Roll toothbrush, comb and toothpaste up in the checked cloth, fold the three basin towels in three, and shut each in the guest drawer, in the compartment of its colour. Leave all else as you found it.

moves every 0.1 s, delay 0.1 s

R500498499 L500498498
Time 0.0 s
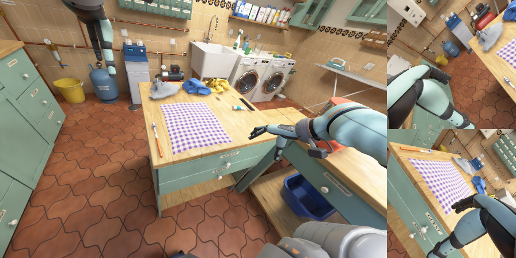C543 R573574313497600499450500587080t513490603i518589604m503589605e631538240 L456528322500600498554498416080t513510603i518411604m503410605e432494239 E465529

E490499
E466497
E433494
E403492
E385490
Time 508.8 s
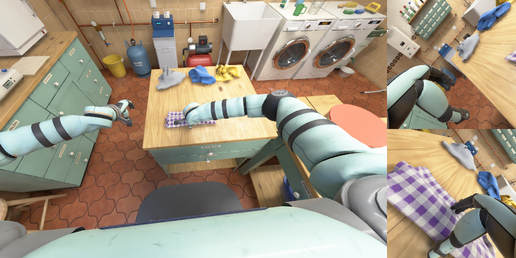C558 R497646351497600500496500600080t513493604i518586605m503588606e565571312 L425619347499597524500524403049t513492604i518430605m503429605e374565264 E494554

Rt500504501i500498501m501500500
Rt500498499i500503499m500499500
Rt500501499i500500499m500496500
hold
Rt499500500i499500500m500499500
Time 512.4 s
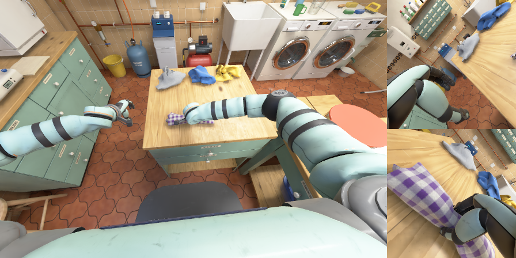C558 R497646351497600500496500600011t514528603i518552605m504552605e565571312 L425619347499597524500524403049t513492604i518430605m503429605e374565264 E494554

Rt501515495
Rt501513496i500491497
Rt500512496i500492497
Rt500508498i500495498m500497499
Rt499501500i499500500m500501500
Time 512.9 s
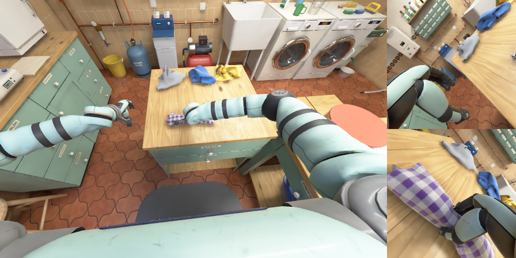C558 R497646351497600500496500600012t514528604i518552605m504552605e565571312 L425619347499597524500524403049t513492604i518430605m503429605e374565264 E494554

Rt499496500i500503500m500504500
Rt499496500i500503500
Rt499496500i500503500m500503500
Rt500495500i500504500m500503500
Rt500494500i500505500m500505500
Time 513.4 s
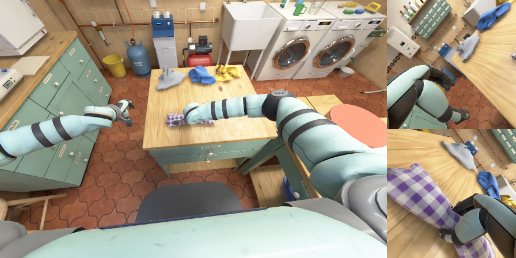C558 R497646351497600500496500600019t513523604i518555605m504556605e565571312 L425619347499597524500524403049t513492604i518430605m503429605e374565264 E494554

hold
hold
hold
hold
hold
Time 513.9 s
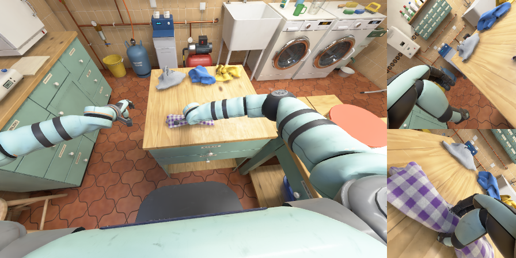C558 R497646351497600500496500600030t513518604i518560605m503560605e565571312 L425619347499597524500524403049t513492604i518430605m503429605e374565264 E494554

hold
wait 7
Ri500501500
Rt500502500i500499500m500499500
Rt500506500i500497500m500498500
Rt500501500i500500501m500499500
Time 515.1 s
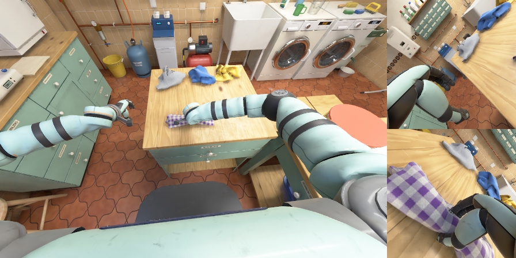C558 R497646351497600500496500600029t513518604i518560605m503560605e565571312 L425619347499597524500524403049t513492604i518430605m503429605e374565264 E494554

Rt500504500i500498500m500498500
Rt500499500i500501500m500501500
Rt500503500i500497500m500499500
Rt501507499i500495499m500497499
Rm500497499
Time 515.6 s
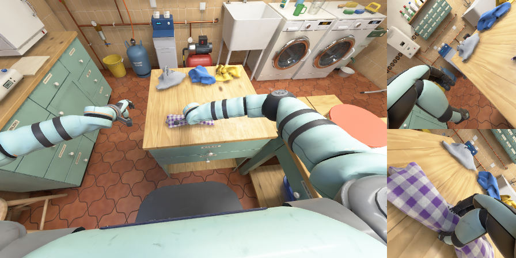C558 R497646351497600500496500600024t513521604i518558605m504559605e565571312 L425619347499597524500524403049t513492604i518430605m503429605e374565264 E494554

R501495500t500505499
R501490500t500501500i500499500m500499500
R502488499t500499500
R502488499
R502488500
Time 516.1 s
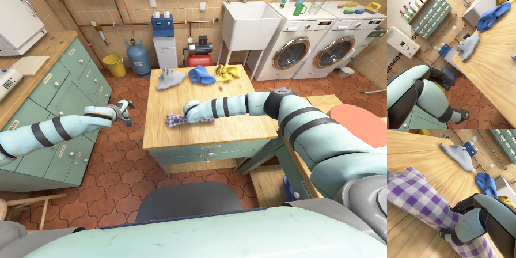C558 R498642351497600500496500600018t513525604i518556605m504556605e566570312 L425619347499597524500524403049t513492604i518430605m503429605e374565264 E494554

R501488500t500499500i499500500
R501488500
R501489500
R501489499i501500500
R501488498i501500500e500491502
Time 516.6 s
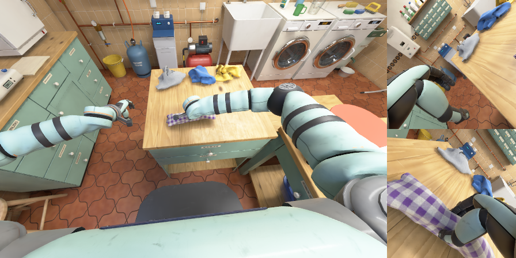C558 R498637352497600500496500600020t513523604i517556605m504556605e567567313 L425619347499597524500524403049t513492604i518430605m503429605e374565264 E494554

R501491499
R500495499m500500501
Rt500500501
hold
hold
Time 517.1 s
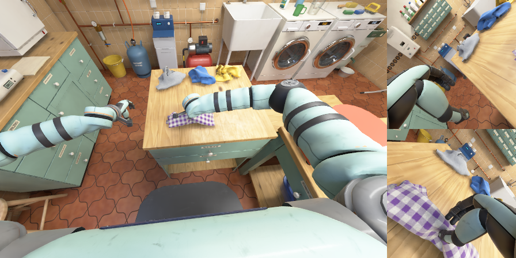C558 R497634351497600500496500600021t513523604i518556605m504556605e567564314 L425620347499597524500524403049t513492604i518430605m503429605e374565264 E494554

Ri500499500
Rt500497500i500502500m500502500
hold
hold
hold
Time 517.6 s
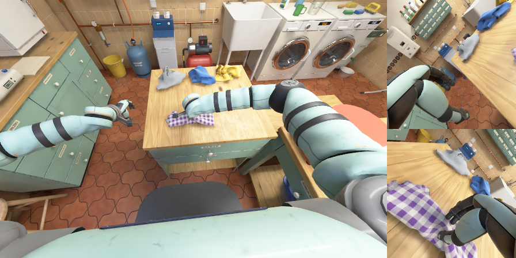C558 R497634351497600500496500600024t513521605i518558605m504558606e567564313 L425620347499597524500524403049t513492604i518430605m503429605e374565264 E494554

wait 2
Rt500496500i500505500m500505500
R501497499t500498500i500502500m500502500
Rt500493500i500507500m500507500
R501497500t500498500i500501500m500501500
R501497500t500494500i500506500m500506500
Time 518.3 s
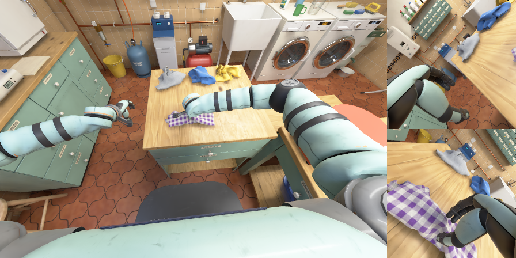C558 R497634351497600500496500600034t513516605i518563605m503563606e567564314 L425620347499597524500524403049t513492604i518430605m503429605e374565264 E494554

R501497499t500499500i500501500m500501500
R501497499t500494500i500506500m500507500
R501497499t500499500i500501500m500501500
R501497499t500493500i500506500m500506500
R501496499t500498500i500501500m500501500
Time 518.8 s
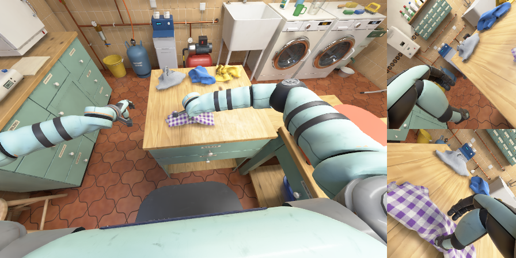C558 R497633352497600500496500600043t512511605i518567605m503568606e568564314 L425620347499597524500524403049t513492604i518430605m503429605e374565264 E494554

Rt500493500i500507500m500506500
R502497500t500490500i500510500m500510500
Rt500485500i500516500m500516500
Rt500484498m500516499
Ri500509499m500511499
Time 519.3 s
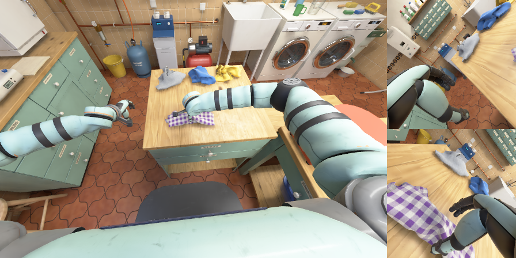C558 R498632352497600500496500600071t512498605i518583606m503581606e568563314 L425620347499597524500524403049t513492604i518430605m503429605e374565264 E494554

Ri500504499
hold
hold
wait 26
R500505499
R499512500
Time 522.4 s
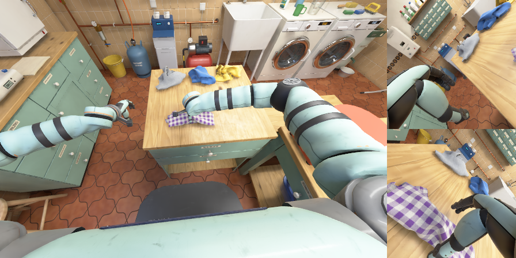C558 R498633352497600500496500600080t512490603i518589604m503589605e568563314 L425620347499597524500524403049t513492604i518430605m503429605e374565264 E494554

R499514500
R499514499
R500514500
R500513499
R500509499
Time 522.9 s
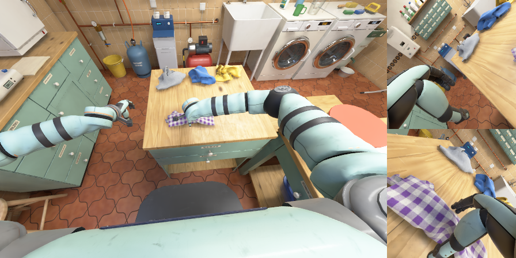C558 R497641352497600500496500600080t512490603i518589604m503589605e565568312 L425620347499597524500524403049t513492604i518430605m503429605e374565264 E494554

R500505499
R500504499
R501504499
R501504499
R501503499
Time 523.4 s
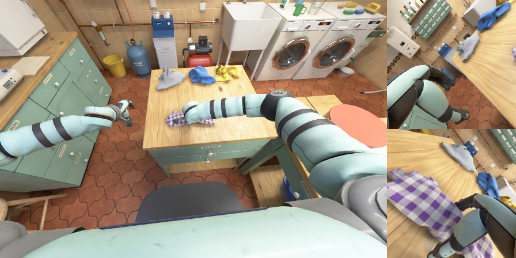C558 R496645352497600500496500600080t512490603i518589604m503589605e564571312 L425620347499597524500524403049t513492604i518430605m503429605e374565264 E494554

R501501499
hold
hold
hold
hold
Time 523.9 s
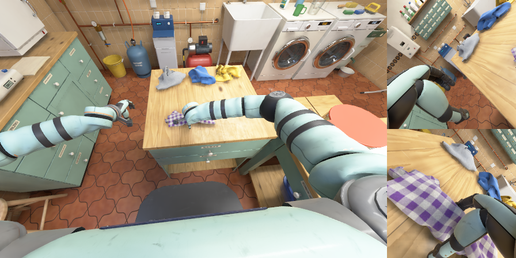C558 R496646352497600500496500600080t512490603i518589604m503589605e564572311 L425620347499597524500524403049t513492604i518430605m503429605e374565264 E494554

Rt500506501m500499500
Rt500510503i499497501m500497501
Rt500506501i499498500m500497500
Rt500504500i500495501m500494500
Ri500496501
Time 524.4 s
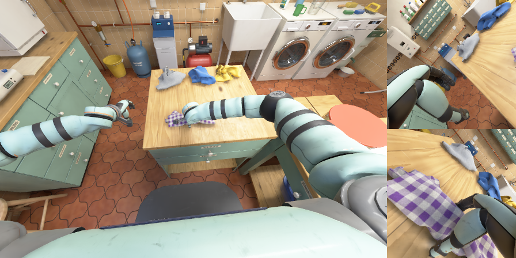C558 R496646352497600500496500600077t512497605i517586605m503587605e564572311 L425620347499597524500524403049t513492604i518430605m503429605e374565264 E494554

Ri500498500m500495500
Ri500501499
R501499499
Rt500504500i500497498m500495500
Rt500507501i500504499m500498500
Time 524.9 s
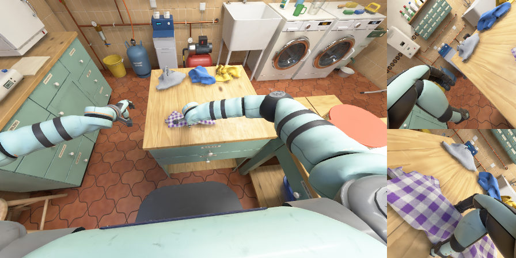C558 R496646352497600500496500600070t512498604i517580607m503581605e564572311 L425620347499597524500524403049t513492604i518430605m503429605e374565264 E494554

Rt501513501i500499500m500496500
Rt501519500i500495501m500494500
hold
Rt500512499i500492500m500494500
Rt500510498i500492499m500492500
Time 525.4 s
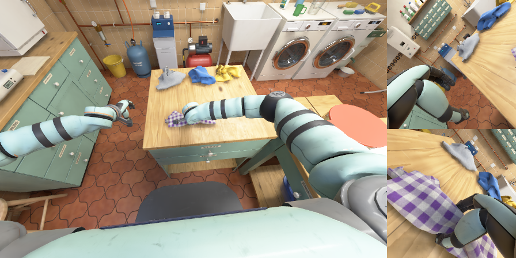C558 R496646352497600500496500600047t513515605i517575607m503575605e564572311 L425620347499597524500524403049t513492604i518430605m503429605e374565264 E494554

Rt500510498i500492499m500492500
Rt501509497i500493498m500493499
Rt501509498i500493498m500493499
Rt500509498i500492498m500492499
Rm500493499
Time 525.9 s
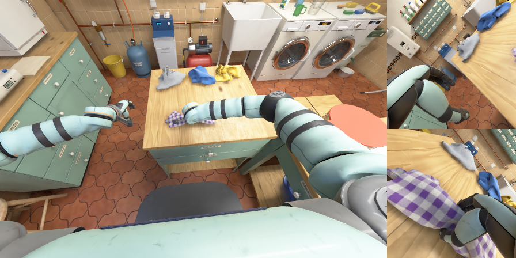C558 R496646352497600500496500600025t514526602i517564605m503564604e564572311 L425620347499597524500524403049t513492604i518430605m503429605e374565264 E494554

Rt500507499i500495500m500493500
Rt500507498i500495499m500494499
Rt500508498i500494499m500494499
Ri500494499m500494499
hold
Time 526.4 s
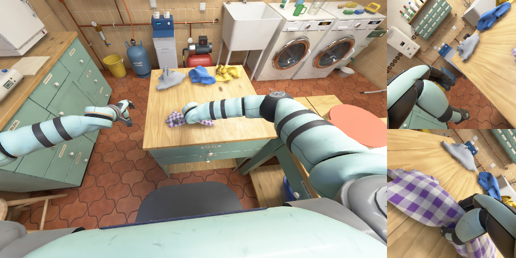C558 R496646352497600500496500600017t513529602i517560604m503559605e564572311 L425620347499597524500524403049t513492604i518430605m503429605e374565264 E494554

Rt501508498
Rt501509498i500494499m500494499
hold
Rt500510497
Ri500494499m501494499
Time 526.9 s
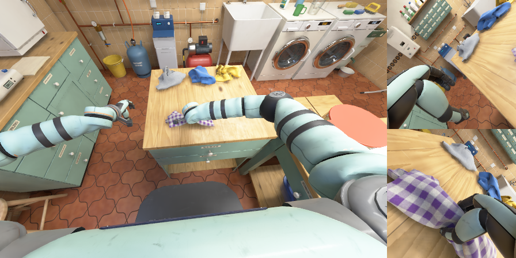C558 R496646352497600500496500600016t514529603i517559605m503557605e564572311 L425620347499597524500524403049t513492604i518430605m503429605e374565264 E494554

Rt500511497
Ri500493499
R501497499m500494498
R501493499t500512496m500493498
R502490499e501492503
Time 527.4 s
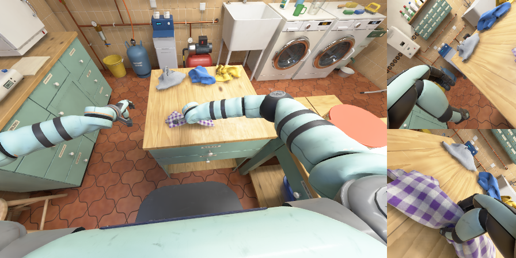C558 R496646352497600500496500600016t514529604i518558605m504557606e564572311 L425620347499597524500524403049t513492604i518430605m503429605e374565264 E494554

R502488500i500493498
R501488499t500513496m500493498
R501488499
R501488499
R501489499i500493498
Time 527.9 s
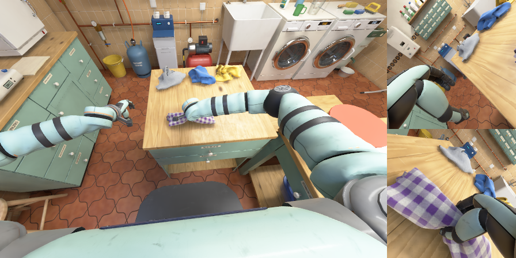C558 R497640352497600500496500600016t514528604i518558605m503556606e565568313 L425620347499597524500524403049t513492604i518430605m503429605e374565264 E494554

R501489500
R501488500
R501488499
R502488499
R503489499t501514495
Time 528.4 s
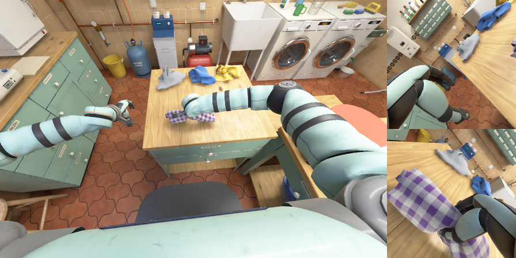C558 R497635352497600500496500600016t514528604i518558604m503556606e566565313 L425620347499597524500524403049t513492604i518430605m503429605e374565264 E494554

hold
R501497499
hold
hold
hold
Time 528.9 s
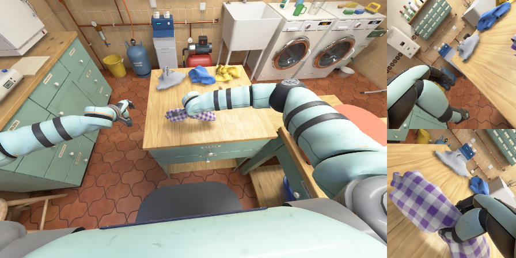C558 R497633352497600500496500600016t514528604i518558604m503556606e567564314 L425620347499597524500524403049t513492604i518430605m503429605e374565264 E494554

hold
hold
hold
hold
hold
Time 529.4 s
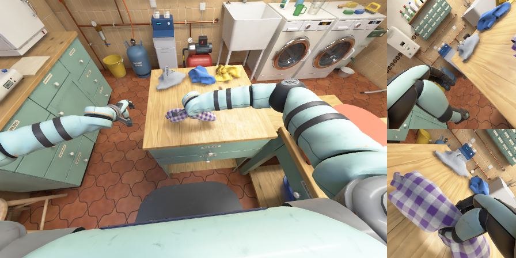C558 R497633352497600500496500600016t514528604i518558604m503556606e567564314 L425620347499597524500524403049t513492604i518430605m503429605e374565264 E494554

hold
hold
hold
hold
hold
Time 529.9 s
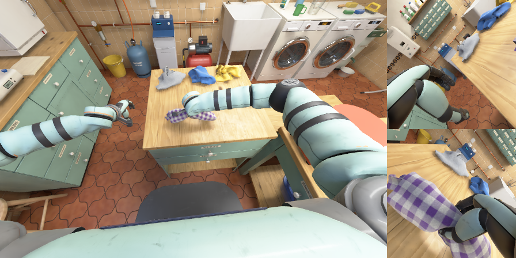C558 R497633352497600500496500600016t514528604i518558604m503556606e567564314 L425620347499597524500524403049t513492604i518430605m503429605e374565264 E494554

hold
hold
hold
hold
hold
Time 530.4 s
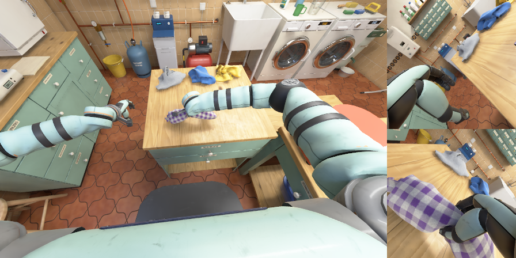C558 R497633352497600500496500600016t514528604i518558604m503556606e567564314 L425620347499597524500524403049t513492604i518430605m503429605e374565264 E494554

hold
hold
hold
hold
hold
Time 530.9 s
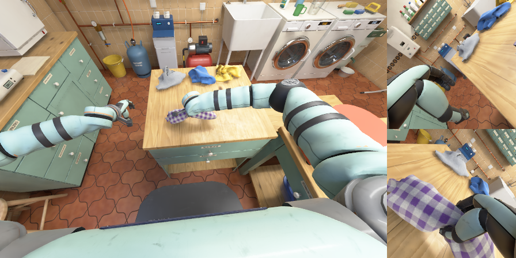C558 R497633352497600500496500600015t514529604i518558604m503556606e567564314 L425620347499597524500524403049t513492604i518430605m503429605e374565264 E494554

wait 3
L503502503501506499500t500499500m500501500
L506505507502513498500i500501500m501500500
L506505508503515498500m500501500
L506505509503515498500t500499500
L506505509503515498500t500495500i500503500m500502500
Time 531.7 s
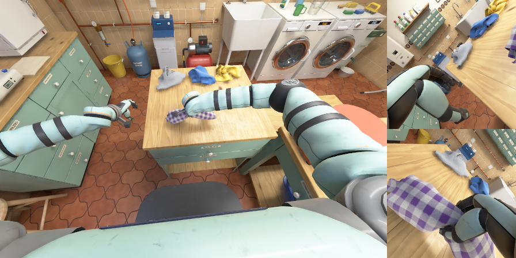C558 R497633352497600500496500600015t514529604i518558604m503556606e567564314 L427622350505596526486526405048t513491604i518430605m504430605e374565264 E494554

L506505509503515498500t500498500i500502500m500502500
L506505509503515499500t500495500i500503500
L507504509503515499500t500500501i500501500m500502500
L507505508502515498500t500501500
L506506509502515498500t500501500m500501500
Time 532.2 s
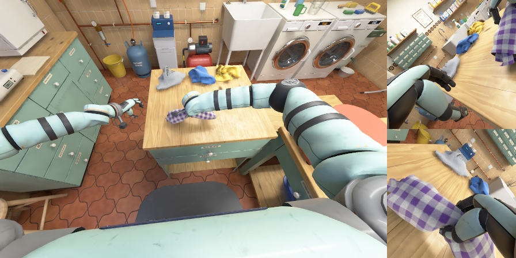C558 R497633352497600500496500600015t514529604i518558604m503556606e567564314 L431626357516595528460532414042t513487604i518433605m504432605e377562269 E494554

L506506509503515498500m500501500
L505506508503515498500
L506506508503515498500t500495500i500503500m500502500
L508505509502514498500t500498500i500502500
L508505509502514499500t500495500i500503500
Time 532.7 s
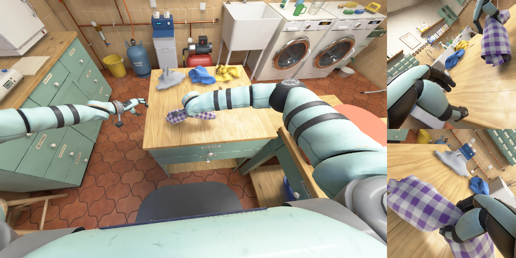C558 R497633352497600500496500600015t514529604i518558604m503556606e567564313 L435630363527592527438538431041t513488605i518434605m504434605e384556281 E494554

L507505509503515499500t500499500i500501500m500501500
L507506509503515498500m500501500
L506507509502515498500
L506508510502515499500m500501500
L507506510502513499500
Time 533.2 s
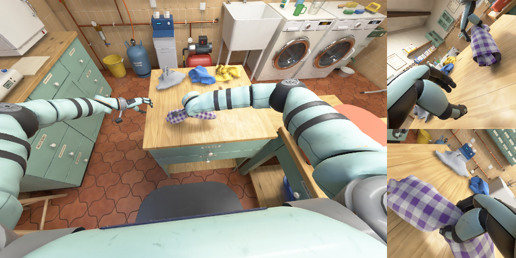C558 R497633352497600500496500600015t514529604i518558604m503556606e567564313 L439634369538590521423543454036t513485605i518436605m504435605e397561291 E494554

L505502505502508499500
hold
L501497498
hold
hold
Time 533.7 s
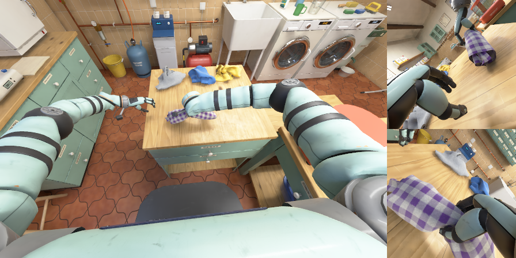C558 R497633352497600500496500600015t514529604i518558604m503556606e567564313 L441636372541589518418545465036t513485605i518436605m504436605e408569295 E494554

hold
hold
hold
L501498498
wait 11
R501498499
R506497502
R511495505
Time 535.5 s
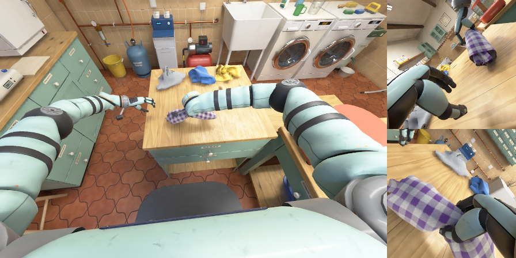C558 R497633352497600500496500600015t514529604i518558604m503556606e567564313 L441636372541589518418545465036t513485605i518436605m504436605e408569295 E494554

R513495506
R513495506
R512495506
R512494506
R512494506e507493500
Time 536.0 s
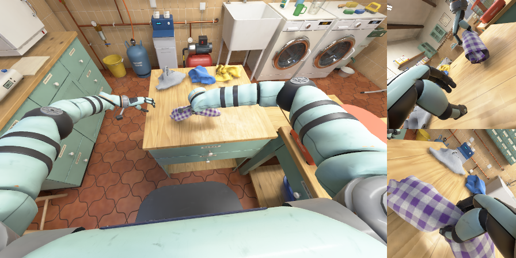C558 R503631356497600500496500600015t514529604i518558604m503556606e572562313 L441636372541589518418545465036t513485605i518436605m504436605e408569295 E494554

R513494506
R516496508
R519499510501500500500
R522499510
R524499510
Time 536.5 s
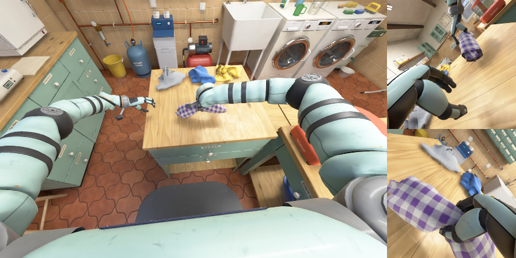C558 R512630361497600500496499600015t514529604i518558604m503556606e578560312 L441637372541589518418545465036t513485605i518436605m504436605e408569295 E494554

R523499510501500500500
R521498510
R521498511
R522498511501500501500
R521498510
